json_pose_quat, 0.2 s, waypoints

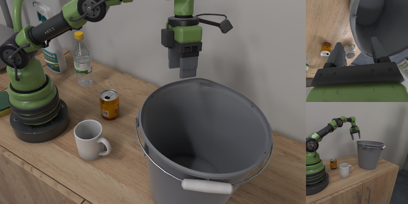R 389 -187 300, 1 -26 -97, 4 -97 26, 62. Camera 165 -679 651, 23 72 -66, 96 -26 6
{"arm": {"position": [0.389, -0.187, 0.300], "rotation": [0.129, 0.991, 0.018, 0.001], "gripper": 0.062}}

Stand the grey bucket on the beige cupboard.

{"arm": {"position": [0.388, -0.189, 0.293]}}
